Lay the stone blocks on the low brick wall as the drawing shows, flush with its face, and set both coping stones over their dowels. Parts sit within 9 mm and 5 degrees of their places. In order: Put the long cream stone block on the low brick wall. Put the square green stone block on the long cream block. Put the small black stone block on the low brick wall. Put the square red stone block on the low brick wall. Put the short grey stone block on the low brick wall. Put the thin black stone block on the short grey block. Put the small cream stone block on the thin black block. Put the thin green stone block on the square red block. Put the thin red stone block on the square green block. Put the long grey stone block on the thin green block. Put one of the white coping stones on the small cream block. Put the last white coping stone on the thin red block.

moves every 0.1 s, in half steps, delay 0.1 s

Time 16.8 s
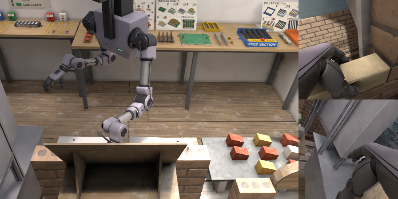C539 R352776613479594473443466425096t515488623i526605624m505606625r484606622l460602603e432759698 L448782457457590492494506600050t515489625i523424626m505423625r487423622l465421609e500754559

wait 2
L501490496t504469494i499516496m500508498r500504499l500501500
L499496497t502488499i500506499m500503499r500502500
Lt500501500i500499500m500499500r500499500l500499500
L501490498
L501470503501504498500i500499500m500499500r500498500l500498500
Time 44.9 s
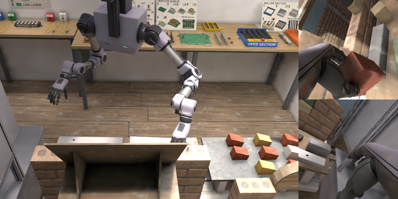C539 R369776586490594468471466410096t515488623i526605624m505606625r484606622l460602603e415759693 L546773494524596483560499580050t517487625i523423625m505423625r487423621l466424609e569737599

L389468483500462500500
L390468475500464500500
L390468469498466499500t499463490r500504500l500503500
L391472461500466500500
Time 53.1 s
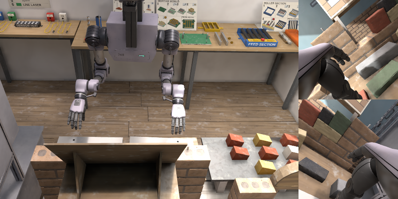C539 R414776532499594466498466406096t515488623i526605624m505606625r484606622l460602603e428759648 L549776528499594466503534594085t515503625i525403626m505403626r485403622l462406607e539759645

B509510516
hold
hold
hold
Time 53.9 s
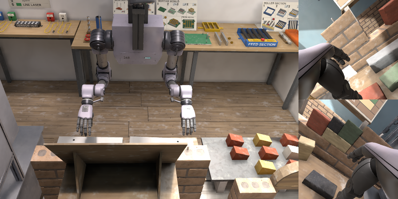C539 R425776523501594466503466406096t515488623i526605624m505606625r484606622l460602603e431759640 L560776528501594466497534594085t515503625i525403626m505403626r485403622l462406607e543759643

hold
R479514494504500506500t500501500i500499500m500499500r500499500l500499501
R455528490508498513500t500504501i500496501m500495500r500495500l501497502
R428542482512496521500t500504501i500495501
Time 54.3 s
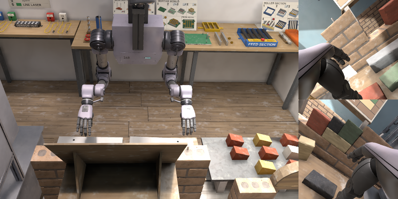C539 R423777523500594467504467406096t515488623i526605625m505606625r484606622l460602603e429759640 L560776528501594466497534594085t515503625i525403626m505403626r485403622l462406607e543759643

R415548478514496526500t500506501i499493501m500495500r500495500
R408552473518496532500t500506501m500495500r500495500l501496502
R404554472519496535500i500499500m500499500
R404550472518496534500t500515502i500494501m500496500
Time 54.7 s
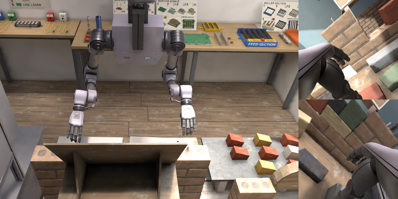C539 R406787519485596476511478403089t515495624i525597626m505600625r484600622l461598605e407756634 L559776528501594466497534594085t515503625i525403626m505403626r485403622l462406607e543759643

R411548476515496529500t500501500i500499500m500498500r500499500
R430544483512498521500t500508501i500496501m500496500
R451538489506498513500t500494499i500503499m500499500
R477522494i500502499
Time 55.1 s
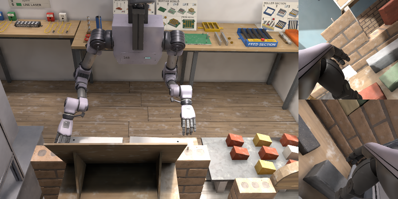C539 R387797515466593487517492402079t515502625i525595626m505597625r485597622l462596606e396754625 L559776528501594466497534594085t515503625i525403626m505403626r485403622l462406607e543759643

Rt500494499m500501500
hold
hold
R500522500t500502500i500496500m500496500r500497500l501497501
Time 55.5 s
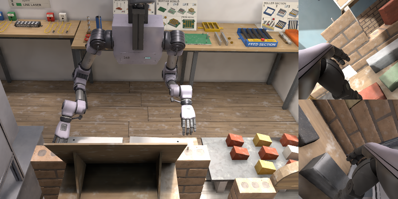C539 R384799514464592487518493402084t515497625i525596625m505597625r485597622l462596606e395754624 L560776528501594466497534594085t515503625i525403626m505403626r485403622l462406607e543759643

R499544502502502501500t500505500i499493500m500492500r501493500l501494502
R499556502t500509500i499490500m500490500r501490500l502492503
R502554501t500510500i499489500m500489500r501489500l502492502
R500540500t500510500i499489500m500489500r501489500l502491501
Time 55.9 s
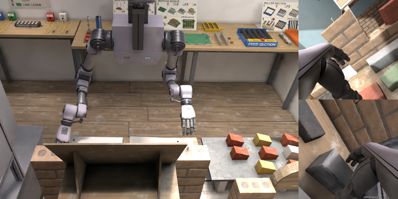C539 R384808514464593488517494402069t515504625i524588625m505588625r485589622l463589609e399756624 L560776528501594466497534594085t515503625i525403626m505403626r485403622l462406607e543759643

R500526500t500509500i499489500m500489500r501489500l502490500
R500512500t500509500i499489500m500489500r501489500l502490499
Rt500504500i500501500m500501500r500501500l502490500
Rt501512499i500496499m500499499r500499500l501497500
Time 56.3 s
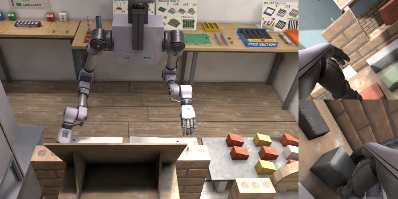C539 R384812513464592488517494402052t515510625i523578626m505578626r486578622l466576609e402758623 L560776528501594466497534594085t515503625i525403626m505403626r485403622l462406607e543759643

R498504506t502526495i499489498m500496498r500497499
Rt503535491i499481496m500489497
Rt503533492
Rt503535491i498478496m500486497l500498500
R500498500r500494499l501497500
R501484498500502500500
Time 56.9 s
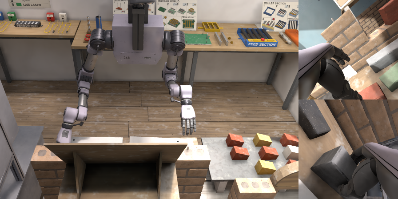C539 R384812514464592488517494402050t515514624i523579625m505579625r486580622l466573609e402758623 L560776528501594466497534594085t515503625i525403626m505403626r485403622l462406607e543759643

R502464494500504500500
R509436482497510501500
R515410463497518501500
R524394451498526499500
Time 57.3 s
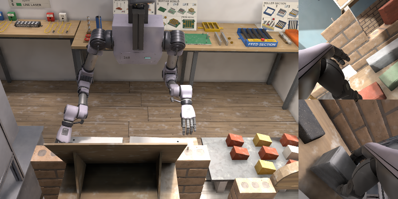C539 R385806513463592490512494401050t516513625i523578626m505578625r486578621l467571609e402758622 L560776528501594466497534594085t515503625i525403626m505403626r485403622l462406607e543759643

R527390448498532499500
R528396451499532502500
R528396451499532502500
R529396449500532500500
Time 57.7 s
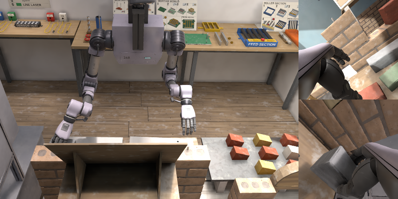C539 R390786504462593498491494401050t516513625i523578626m505578625r486578621l467571609e411762609 L560776528501594466497534594085t515503625i525403626m505403626r485403622l462406607e543759643

R528398451500534500500
R530400453499534502500
R529406455499532502500
R524422464499524502500
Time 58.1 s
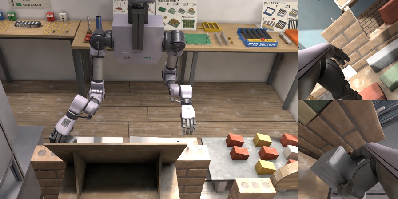C539 R397765494463593508465494407050t516513625i523578626m505578625r486578621l467571609e430762582 L560776528501594466497534594085t515503625i525403626m505403626r485403622l462406607e543759643

R516442474500516500500t501537490r500496500
R507466486500510500500
hold
hold
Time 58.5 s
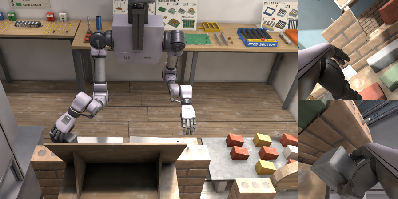C539 R399759491464593511457494410050t516513625i523578626m505578625r486578622l467571609e435759574 L560776528501594466497534594085t515503625i525403626m505403626r485403622l462406607e543759643

R501492498
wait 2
R499492496
R498492495
hold
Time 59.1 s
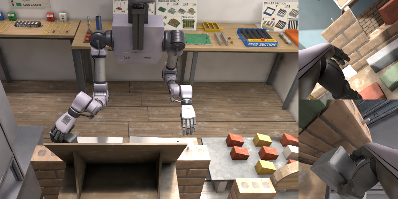C539 R399758491464593511458494410050t516513625i523578626m505578625r486578622l467571609e435759573 L560776528501594466497534594085t515503625i525403626m505403626r485403622l462406607e543759643

hold
hold
hold
B497501506
B493502518
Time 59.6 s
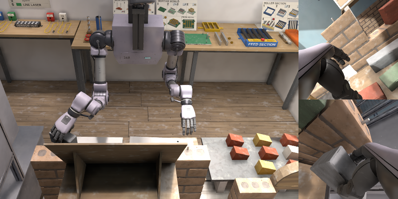C539 R399758490464593511458494410050t516513625i523578626m505578625r486578622l467571609e435759573 L560776528501594466497534594085t515503625i525403626m505403626r485403622l462406607e543759643

Rt500537490 B489503532
B484504544
B480506556
B476507565
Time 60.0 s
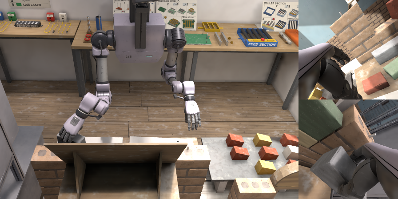C539 R413758487463593507467494406050t515513625i523578626m505578625r486579622l467571609e439759573 L569776540504594466488534593085t515503625i525403626m505403626r485403622l462406607e542759652

B474507572
B472507577
B470508582
B471508579
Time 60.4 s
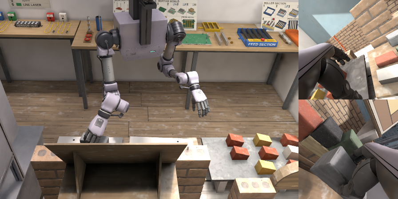C539 R448758486462592498490494401050t514513625i523578626m505578625r486579622l467571609e455759576 L588776575512594468466534588085t515503625i525403626m505403626r485403622l462406607e534759678

B471507579
B473507575
B475507570
B478506561
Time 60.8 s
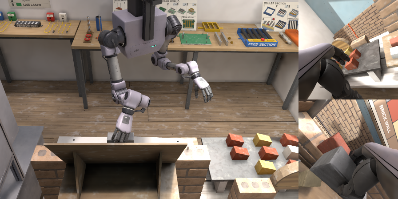C539 R476758490463592491509494401050t514513625i523578626m505578625r486579622l467571609e464759579 L596776604518594471450534580085t515503625i525403626m505403626r485403622l462406607e526759694

B481505551
Rt503537490m500488497 B486504539
B491503525
B496501513
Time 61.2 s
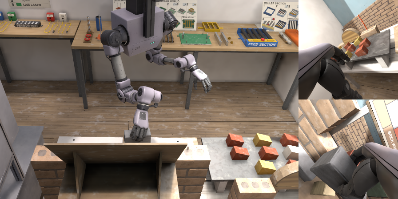C539 R495759498465593486522494403050t515513625i523578626m505578625r486579622l467571609e472759584 L599776627522594474440534572085t515503625i525403626m505403626r485403622l462406607e515759706

hold
hold
hold
hold
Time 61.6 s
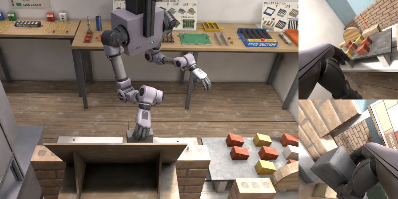C539 R497758497465593486524494403050t515513625i523578626m505578625r486579622l467571609e473759585 L599776628522594474439534571085t515503625i525403626m505403626r485403622l462406607e514759708

hold
hold
hold
R507486481500504500500
R512476462500508500500
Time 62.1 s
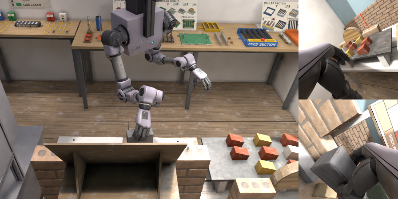C539 R497758498465593486524494403050t515513625i523578626m505578625r486579622l467571609e473759585 L599776628522594474439534571085t515503625i525403626m505403626r485403622l462406607e514759707

R520458437500514500500
R528448421498516499500
R535456408498516499500
R536472400497512501500
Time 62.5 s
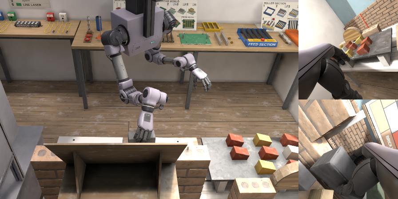C539 R500753487464593489515494401050t515513625i523578626m505578625r486579622l467571609e478753574 L599776628522594474439534571085t515503625i525403626m505403626r485403622l462406607e514759707

R535492398499508502500
R535502402498506499500
R530508424498506499500
R524508445
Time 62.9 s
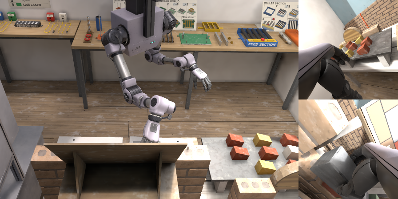C539 R507752467463592492508494400050t515513625i523578626m505578625r486579622l467571609e485740559 L599776628522594474439534571085t515503625i525403626m505403626r485403622l462406607e514759707

R513502471
hold
hold
hold
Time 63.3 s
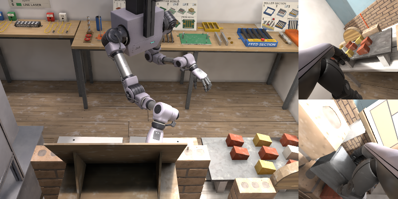C539 R510753460463592492506494400050t515513625i523578626m505578625r486579622l467571609e488734555 L599776628522594474439534571085t515503625i525403626m505403626r485403622l462406607e514759707

R509494499499498496500
R515496499500498494500
R515500499500498494500
R509502499499498496500
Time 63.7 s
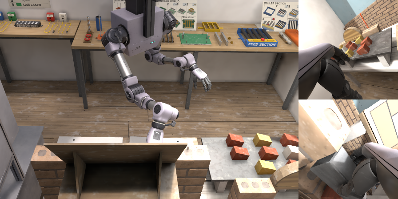C539 R511754460465593491507494400050t515513625i523578626m505578625r486579622l467571609e488735555 L599776628522594474439534571085t515503625i525403626m505403626r485403622l462406607e514759707

R503506497
R501506496
R501512498
R503518499
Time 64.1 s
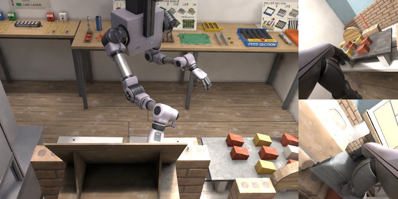C539 R512757460467594491508493401050t515513625i523578626m505578625r486579622l467571609e488736556 L599776628522594474439534571085t515503625i525403626m505403626r485403622l462406607e514759707

R503530499
R503536499
R501540498
R501540496
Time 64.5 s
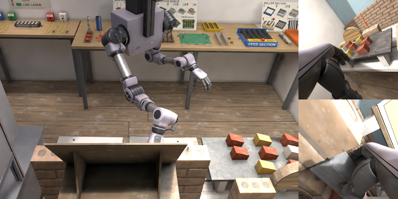C539 R512763460467594491508493401050t515513625i523578626m505578625r486579622l467571609e487737557 L599776628522594474439534571085t515503625i525403626m505403626r485403622l462406607e514759707

R501540496
R501540498
R501540498
R503538499
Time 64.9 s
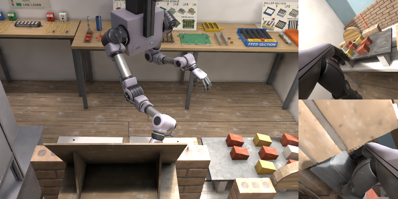C539 R512773460467594491508493401050t515513625i523578626m505578625r486579622l467571609e486739558 L599776628522594474439534571085t515503625i525403626m505403626r485403622l462406607e514759707

R503532497
R503520497
R501506496
R501496498
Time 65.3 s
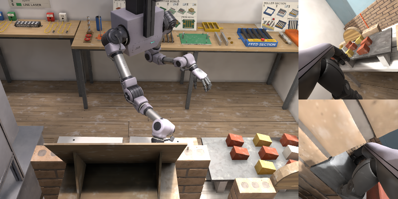C539 R512782460467594491508493401050t515513625i523578626m505578625r486579622l467571609e486740559 L599776628522594474439534571085t515503625i525403626m505403626r485403622l462406607e514759707

hold
hold
R499500497t500519497i500490498m500494499r500498500
Rt500499500i500499500m500499500r500499500
R499498497i500501500m500501500r500501500l500501500
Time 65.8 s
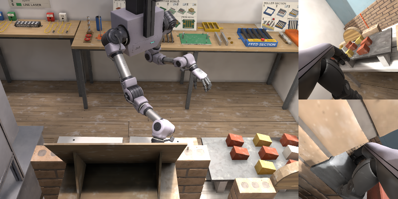C539 R512782460467594491508493401051t515512625i523578626m505578626r486579622l467571609e486740559 L599776628522594474439534571085t515503625i525403626m505403626r485403622l462406607e514759707

R500492500
R499474504t500501500i500501500m500501500r500502500l500502500
R497452509t500501500i500502500m500502500r500502500l500502500
R488434528t500496500i500505500m500505500r500505500l499505500
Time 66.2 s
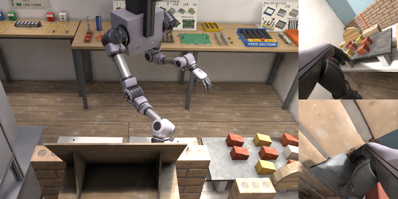C539 R512780460467594491508493401055t516510625i523580626m505580626r486580622l467572610e486740559 L599776628522594474439534571085t515503625i525403626m505403626r485403622l462406607e514759707

R476430549t500494499i501508499m500508499r499508500l498512500
R463442572501502503500t500493500i501510500m500510500r499510500l498512500
R451464582t500493500i501510500m500510500r499511500l497514498
R441486587501502503500t500492500i501510500m500510500r499511500l498511497
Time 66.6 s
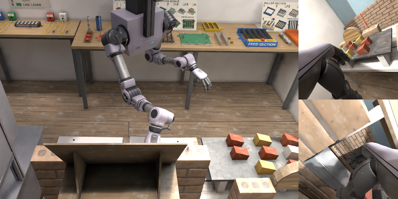C539 R508766469467594490508492401068t515505624i524588625m505588625r486588622l464583610e482745564 L599776628522594474439534571085t515503625i525403626m505403626r485403622l462406607e514759708

R429502585501502503500t500493500i501506500r499507500l498509497
R419520577502504505500t500496500i500502500m500503500r500502500
R413532564
R410542550501504503500l500499500
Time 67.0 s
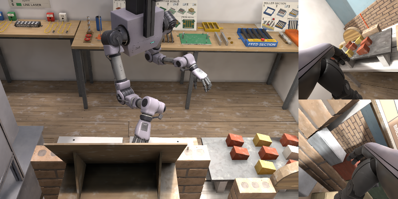C539 R492766487465593491506492400085t515497625i525597626m505597625r485598622l462595606e466758579 L599776628522594474439534571085t515503625i525403626m505403626r485403622l462406607e514759708

R405548538l500499500
R404552529501502503500l500499501
R406554524501502504500l500499501
R408556520
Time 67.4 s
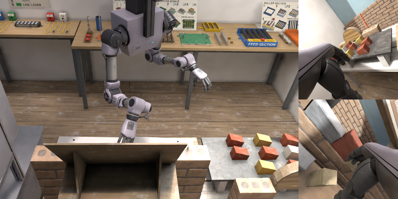C539 R476775495464593491505493400085t515497625i525596626m505597625r485597622l462595607e449761585 L599776628522594474439534571085t515503625i525403626m505403626r485403622l462406607e514759708

R406558519499502502500l500501500
R407558517
R408560518500502500500
R408562518500502500500
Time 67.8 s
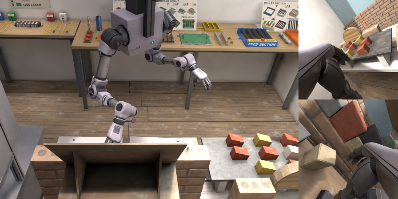C539 R457786499462592492504492400085t515497625i525596626m505597625r485597622l462594607e424758590 L599776628522594474439534571085t515503625i525403626m505403626r485403622l462406607e514759708

R410562519499502502500
R412564519499502502500
R423562519
R439554516500502500500
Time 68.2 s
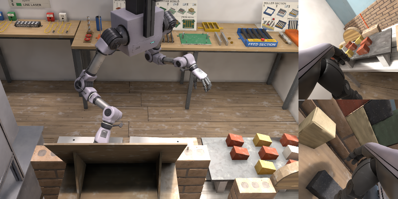C539 R438799503461592492503492400085t515497625i525596626m505597625r485597622l462594607e404749594 L599776628522594474439534571085t515503625i525403626m505403626r485403622l462406607e514759708

R457542512
R480522508
hold
hold
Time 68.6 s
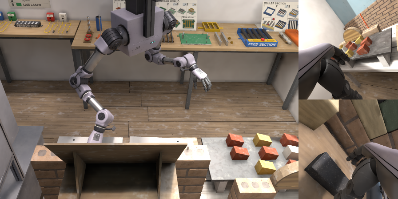C539 R429808506461592492502492400085t515497625i525596626m505597625r485597622l462594607e398746597 L599776628522594474439534571085t515503625i525403626m505403626r485403622l462406607e514759708

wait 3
R502502501
hold
hold
R499500502
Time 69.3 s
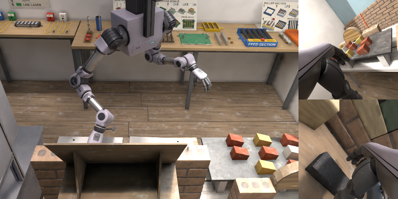C539 R429808506461592492502492400085t515497625i525596626m505597625r485597622l462594607e399746597 L599776628522594474439534571085t515503625i525403626m505403626r485403622l462406607e514759707

hold
R499502502t500501500i500499500m500499500l500498501
R500516500t500504500i500495500m500495500r500496500l501495502
R501534503t500508500i499492500m500492500r501492500l502492502
R501544503t500510500i499490500m500489500r501490500l502490501
